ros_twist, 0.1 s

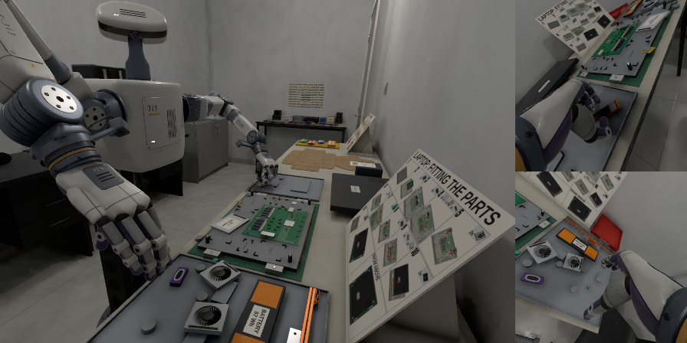R 413 -428 150, 0 0 -100, 100 0 0, 96, tips 15 -12 123, 21 106 124, 4 106 125, -13 107 122, -28 104 102. L 382 304 5, 5 -20 -98, -77 61 -17, 18, tips 17 -24 107, 17 -70 108, 6 -44 74, -9 -40 66, -21 -39 59. Base. Camera 693 -665 380, -32 90 -30, 94 34 3

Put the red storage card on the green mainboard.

right_twist: {linear: {x: 0.000, y: 0.000, z: 0.000}, angular: {x: 0.00, y: 0.00, z: 0.00}}
right_gripper: {position: 0.096}
right_thumb: {thumb_x: 0.000, thumb_y: 0.000, thumb_z: 0.000}
right_index: {index_x: 0.000, index_y: 0.000, index_z: 0.000}
right_middle: {middle_x: 0.000, middle_y: 0.000, middle_z: 0.000}
right_ring: {ring_x: 0.000, ring_y: 0.000, ring_z: 0.000}
right_little: {little_x: 0.000, little_y: 0.000, little_z: 0.000}
left_twist: {linear: {x: 0.001, y: 0.000, z: -0.012}, angular: {x: 0.00, y: 0.00, z: 0.00}}
left_gripper: {position: 0.018}
left_thumb: {thumb_x: 0.000, thumb_y: 0.000, thumb_z: 0.000}
left_index: {index_x: 0.000, index_y: 0.000, index_z: 0.000}
left_middle: {middle_x: 0.000, middle_y: 0.000, middle_z: 0.000}
left_ring: {ring_x: 0.000, ring_y: 0.000, ring_z: 0.000}
left_little: {little_x: 0.000, little_y: 0.000, little_z: 0.000}
cmd_vel: {linear: {x: 0.000, y: 0.000}, angular: {z: 0.00}}
